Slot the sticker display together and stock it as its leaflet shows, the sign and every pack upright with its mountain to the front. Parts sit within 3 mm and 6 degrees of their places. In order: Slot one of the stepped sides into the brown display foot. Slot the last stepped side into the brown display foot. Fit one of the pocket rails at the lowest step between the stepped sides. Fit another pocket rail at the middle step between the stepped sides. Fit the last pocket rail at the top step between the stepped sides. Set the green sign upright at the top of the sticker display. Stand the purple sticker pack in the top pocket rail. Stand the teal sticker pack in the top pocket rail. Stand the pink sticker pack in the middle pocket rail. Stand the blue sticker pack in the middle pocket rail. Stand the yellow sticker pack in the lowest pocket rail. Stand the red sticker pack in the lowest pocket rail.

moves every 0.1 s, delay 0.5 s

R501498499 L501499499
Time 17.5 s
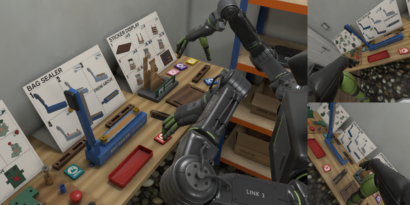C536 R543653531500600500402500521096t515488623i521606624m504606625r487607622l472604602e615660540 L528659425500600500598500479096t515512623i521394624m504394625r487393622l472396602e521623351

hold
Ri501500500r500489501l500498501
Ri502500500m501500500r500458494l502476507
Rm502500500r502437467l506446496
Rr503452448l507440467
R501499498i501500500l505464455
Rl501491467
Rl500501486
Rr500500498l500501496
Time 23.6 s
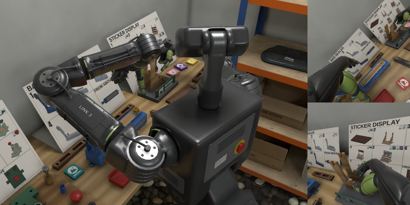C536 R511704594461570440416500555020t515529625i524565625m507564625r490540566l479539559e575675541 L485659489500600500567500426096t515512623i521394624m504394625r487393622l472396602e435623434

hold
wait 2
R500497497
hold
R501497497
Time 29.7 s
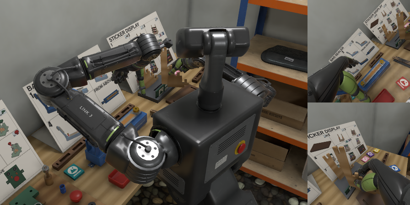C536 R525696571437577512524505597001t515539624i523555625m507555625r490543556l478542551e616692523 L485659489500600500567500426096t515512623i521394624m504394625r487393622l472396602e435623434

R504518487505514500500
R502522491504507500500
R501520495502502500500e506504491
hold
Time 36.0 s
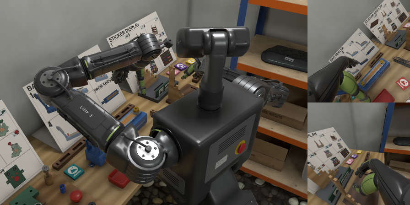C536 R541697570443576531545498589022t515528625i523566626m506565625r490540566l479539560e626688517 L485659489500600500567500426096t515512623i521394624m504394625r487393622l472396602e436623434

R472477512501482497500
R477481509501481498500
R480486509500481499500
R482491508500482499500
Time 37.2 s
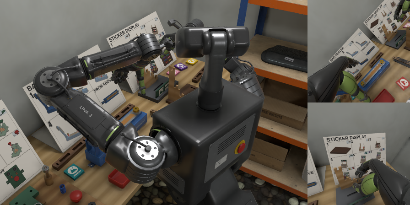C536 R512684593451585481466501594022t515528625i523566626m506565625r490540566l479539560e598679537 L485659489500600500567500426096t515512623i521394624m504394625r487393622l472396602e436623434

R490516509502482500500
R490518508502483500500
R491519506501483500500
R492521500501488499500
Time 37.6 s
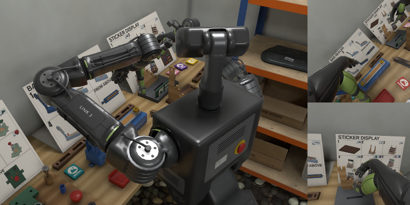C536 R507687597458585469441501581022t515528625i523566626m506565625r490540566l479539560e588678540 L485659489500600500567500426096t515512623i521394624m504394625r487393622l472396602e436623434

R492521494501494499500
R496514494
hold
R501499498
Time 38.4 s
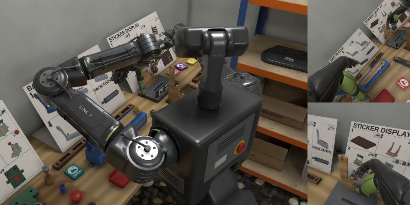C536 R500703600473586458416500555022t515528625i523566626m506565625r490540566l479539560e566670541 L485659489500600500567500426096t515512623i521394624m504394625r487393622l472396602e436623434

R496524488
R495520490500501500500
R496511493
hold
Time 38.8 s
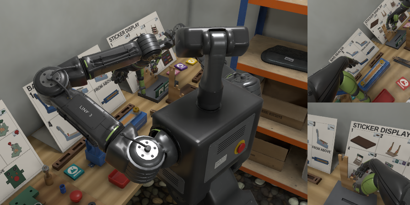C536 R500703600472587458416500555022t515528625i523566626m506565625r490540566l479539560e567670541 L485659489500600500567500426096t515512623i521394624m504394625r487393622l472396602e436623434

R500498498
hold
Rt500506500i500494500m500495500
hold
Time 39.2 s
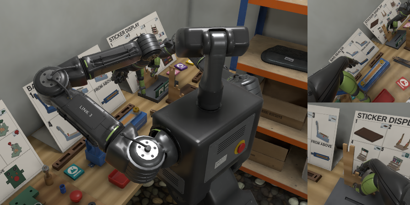C536 R498713596473587459417500556022t515528625i523566626m506565625r490540566l479539560e570679539 L485659489500600500567500426096t515512623i521394624m504394625r487393622l472396602e436623434

Rt500506500i500494500m500495500
Rt500505500i500494500m500495500
Rt500505500i500494500m500495500
Rt500505500i500494500m500495500
Rt500502500i500497500m500495500
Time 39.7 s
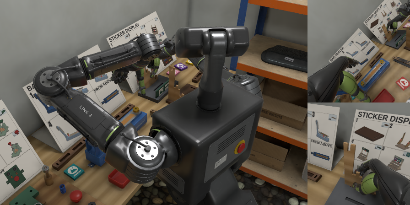C536 R498713595472587459417500556016t515531625i523562626m506563625r490540566l479539560e570680539 L485659489500600500567500426096t515512623i521394624m504394625r487393622l472396602e436623434

Rt500501499i500499499m500495500
Rt500510497i499494498m500498498l500500499
Rt501518494i498492497m499496497r500500497l500500497
R500498498t502522492i498490497m499494496
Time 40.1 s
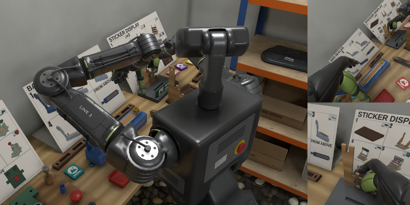C536 R498713595472587459417500556004t515537625i524556626m506556625r490540566l479539560e570679539 L485659489500600500567500426096t515512623i521394624m504394625r487393622l472396602e436623434

R499491498i498490496m499493496r500500497l501500497
R498484499t502519493i498489496m500492496r500500497l501501498
R497481499r500500497l501501498
R498483499r500500497l500500498
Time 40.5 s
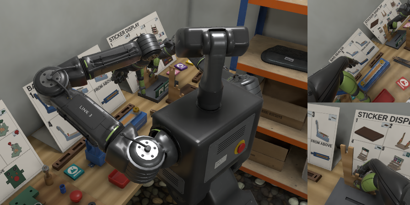C536 R498713595472587459417500556002t515537625i524554626m507554625r490540566l479539559e570679539 L485659489500600500567500426096t515512623i521394624m504394625r487393622l472396602e436623434

R499489499
Rr500501497l500500498
hold
hold
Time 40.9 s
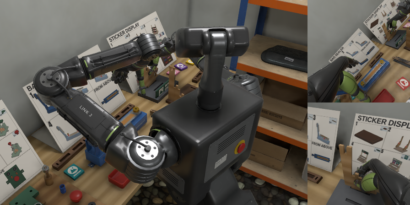C536 R497709596472587459417500556001t515538625i525554626m507555625r490540561l479540555e570678539 L485659489500600500567500426096t515512623i521394624m504394625r487393622l472396602e436623434

R500498498r499501499l500501499
hold
R500498497
Rr500501499l500501499
hold
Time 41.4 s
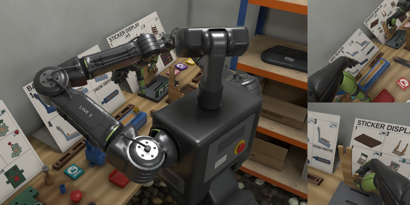C536 R497706596472587459417500556001t515538625i525553626m507555625r490541557l479540552e569676540 L485659489500600500567500426096t515512623i521394624m504394625r487393622l472396602e436623434

hold
R504489498500505499500
R509480498499510499500
R514477498499514499500e526502501
R518479498498517499500t503520493
R520483498498518499500
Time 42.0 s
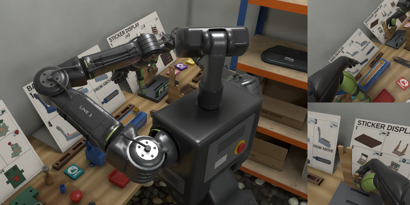C536 R497706595472587459417500556001t515538625i525553626m507555625r490542556l478542551e569677540 L485659489500600500567500426096t515512623i521394624m504394625r487393622l472396602e436623434

R521487498499518498500
R522489498499518498500
R523490497499518499500
R523493496499517499500
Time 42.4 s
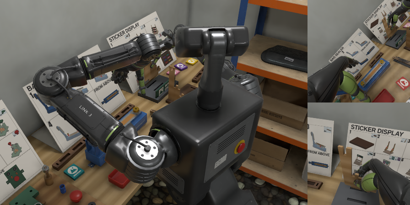C536 R501699595467587463427502569001t515538625i525553626m507555625r490542556l478542551e577678540 L485659489500600500567500426096t515512623i521394624m504394625r487393622l472396602e436623434

R523495496499517499500
R523496497500518498500
R523497497500518498500
R523497496500518499500
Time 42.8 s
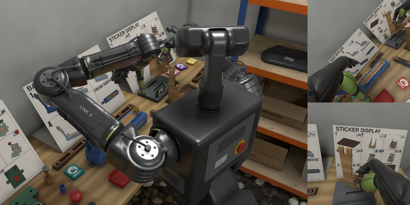C536 R510694596460587471449505586001t515538625i525554626m507555625r490542556l478542551e590680538 L485659489500600500567500426096t515512623i521394624m504394625r487393622l472396602e435623434

R523498496500518499500
R523499496501518499500t504520492i496489495
R522499496501518499500
R522500496501518499500
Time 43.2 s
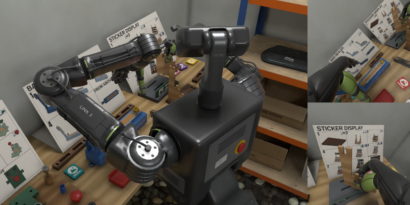C536 R521692595455588483474506596001t515538625i525554626m507555625r490542556l478542551e602680536 L485659489500600500567500426096t515512623i521394624m504394625r487393622l472396602e435623434

R522501495501517499500e517493494
R523503495502518499500
R523504495502518500500
R522506495502518500500
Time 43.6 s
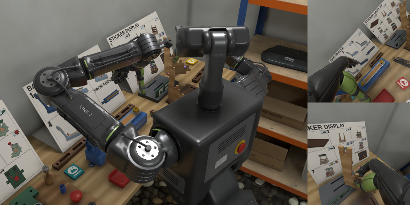C536 R531692594453588496502505600001t516539625i524554626m507555625r490542556l478542551e611678532 L485659489500600500567500426096t515512623i521394624m504394625r487393622l472396602e435623434

R522508495502518500500
R521511494503518500500
R520513493503518500500
R517516493503517501500
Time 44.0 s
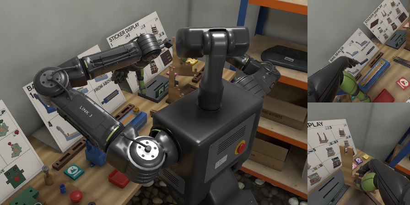C536 R541693594455589511529502596001t516539625i524554626m507555625r490542556l478542551e619676530 L485659489500600500567500426096t515512623i521394624m504394625r487393622l472396602e435623434

R515518492503515501500
R509520494502510501500
R504520497501505500500
R502513499501502500500
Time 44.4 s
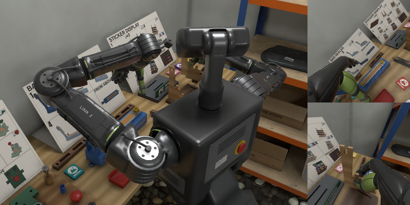C536 R550698592460588527554499584001t516539625i524554626m507555625r490542556l478542551e623675527 L485659489500600500567500426096t515512623i521394624m504394625r487393622l472396602e435623434

Rt504519493i498490496
R500498498500500500500
hold
hold
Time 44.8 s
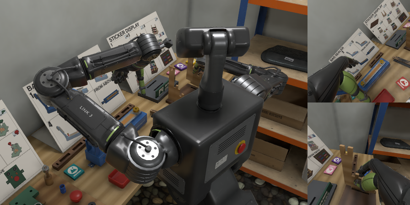C536 R556706591464586537569497573001t516539625i524554626m507555625r490542556l478542551e625678524 L485659489500600500567500426096t515512623i521394624m504394625r487393622l472396602e435623434

hold
hold
hold
R500499499
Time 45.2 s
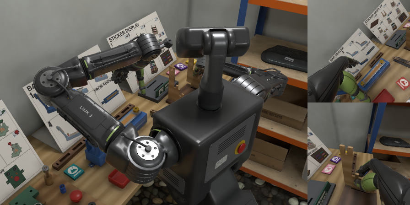C536 R556709591465586538569497572001t516539625i524554626m507555625r490542556l478542551e625679523 L485659489500600500567500426096t515512623i521394624m504394625r487393622l472396602e435623434

R499499500
hold
R500498499
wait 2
R500500498500499499500
R499501497501498499500
R499502496501498499500
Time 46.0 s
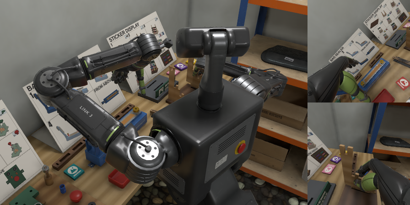C536 R556709591465586537569497572001t516539625i524554626m507555625r490542556l478542551e625680523 L485659489500600500567500426096t515512623i521394624m504394625r487393622l472396602e435623434

R499501496501498499500
R499500497500498499500
hold
R500498499
hold
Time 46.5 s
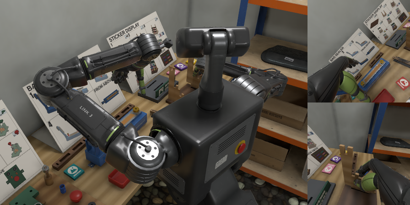C536 R556710591465586537568496573001t516539625i524554626m507555625r490542556l478542551e625679523 L485659489500600500567500426096t515512623i521394624m504394625r487393622l472396602e435623434

hold
hold
R500499499
R501500500
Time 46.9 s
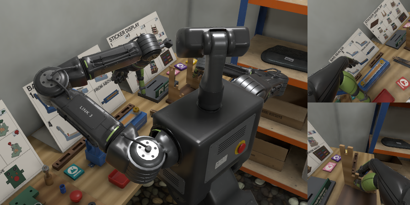C536 R556710590465586536566495575001t516539625i524554626m507555625r490542556l478542551e626679523 L485659489500600500567500426096t515512623i521394624m504394625r487393622l472396602e435623434

hold
R500499499501500500500
hold
Rm498491495
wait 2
R501499499
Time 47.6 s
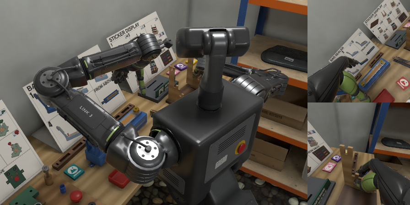C536 R556711590465586536566495575001t516539625i524554626m507555625r490542556l478542551e626679523 L485659489500600500567500426096t515512623i521394624m504394625r487393622l472396602e435623434

hold
hold
hold
hold
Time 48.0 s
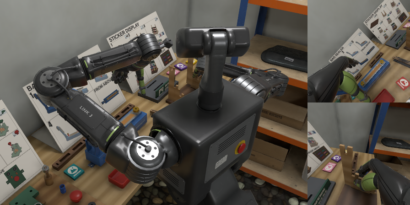C536 R556711590465586537566495575001t516539625i524554626m506554625r490542556l478542551e626679523 L485659489500600500567500426096t515512623i521394624m504394625r487393622l472396602e435623434

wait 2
R500499499500499500500e502495501
R500500500500498500500
R500502500t502519493m500492496
R499504498
R499504498
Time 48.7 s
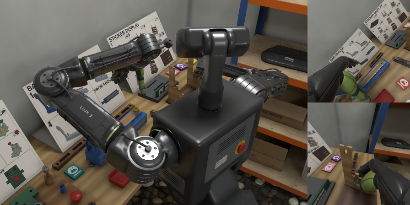C536 R556711590465586537566495575001t516539625i524554626m505554625r490542556l478542551e626679523 L485659489500600500567500426096t515512623i521394624m504394625r487393622l472396602e435623434

hold
hold
hold
hold
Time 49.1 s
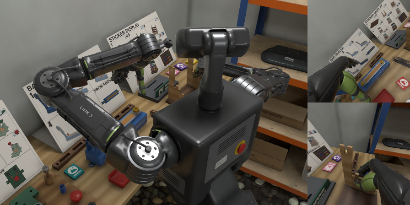C536 R556711591464586537565495576001t516539625i524554626m505554625r490542556l478542551e627677523 L485659489500600500567500426096t515512623i521394624m504394625r487393622l472396602e435623434

R499499498
R499495498
R499495499
hold
R500497498
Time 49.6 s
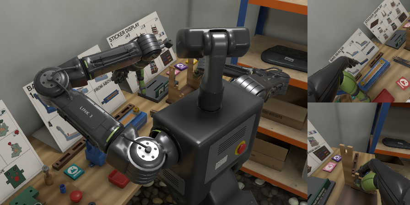C536 R556712591464586537565495576001t516539625i524554626m506554625r490542556l478542551e627678523 L485659489500600500567500426096t515512623i521394624m504394625r487393622l472396602e436623434

hold
hold
hold
R501500499500499501500
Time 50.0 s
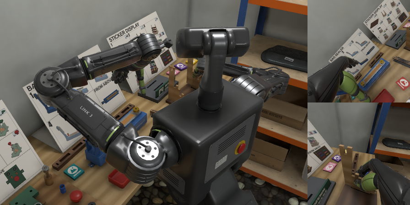C536 R556711591464586536565495576001t516539625i524554626m506554625r490542556l478542551e627677523 L485659489500600500567500426096t515512623i521394624m504394625r487393622l472396602e436623434

R502500500
R501499500
hold
hold
hold
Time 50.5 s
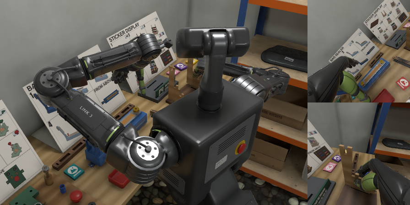C536 R556710590464586536565495576001t516539625i524554626m506554625r490542556l478542551e627677523 L485659489500600500567500426096t515512623i521394624m504394625r487393622l472396602e435623434

hold
R499498497
R498498497501500501500
hold
R500498498
R500498498
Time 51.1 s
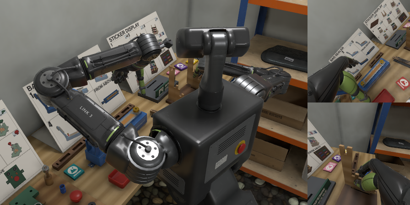C536 R556711591463586536564496576001t516539625i524554626m506554625r490542556l478542551e628677523 L485659489500600500567500426096t515512623i521394624m504394625r487393622l472396602e435623434

hold
hold
R500500499
R500502499500500499500
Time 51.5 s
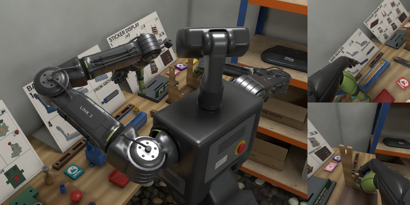C536 R556711590462585537564496576001t516539625i524554626m506554625r490542556l478542551e628677523 L485659489500600500567500426096t515512623i521394624m504394625r487393622l472396602e435623434

R500504499
R500503499
Rt502519492i497489495m500493496
hold
R499499498
hold
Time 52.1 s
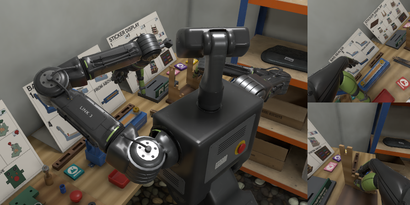C536 R556711590463585536564495576001t516539625i524554626m506554625r490542556l478542551e627677523 L485659489500600500567500426096t515512623i521394624m504394625r487393622l472396602e435623434

hold
hold
R501503499
R501507499
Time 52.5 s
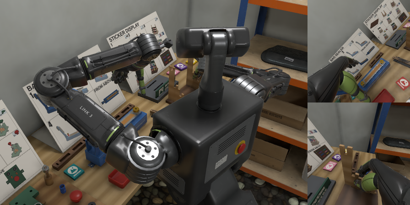C536 R556713590463586536564495576001t515539625i524554626m506554625r490542556l478542551e627678522 L485659489500600500567500426096t515512623i521394624m504394625r487393622l472396602e435623434

R501505499
hold
hold
Rt501515495i498492497m500495498
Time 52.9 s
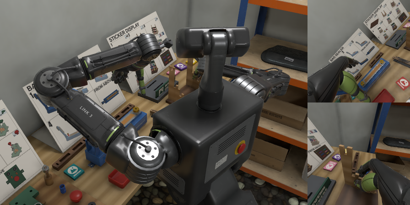C536 R556713590463586536564495576001t515539625i524554625m506554625r490542556l478542551e627678522 L485659489500600500567500426096t515512623i521394624m504394625r487393622l472396602e435623434

Rt500505498i499497499m500498499
Rt500499500i500501500m500501500
Rt500497500i500503500m500503500
Rt500496500i500505500m500505500
Rt500490499i500511499m500510500r500500503l501498502
Rt500492500i500508500m500507501r500499504l501497503
Rt500496500r500500505l500498506
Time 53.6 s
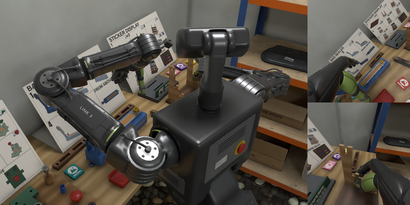C536 R556715590463585537564495576001t515538625i524555626m506555625r490542556l478542551e627678522 L485659489500600500567500426096t515512623i521394624m504394625r487393622l472396602e435623434

R500496498m500501500r500500504
R504486494r500500503l500500503
R508475490r500500502l501500502
R510466488r500500502
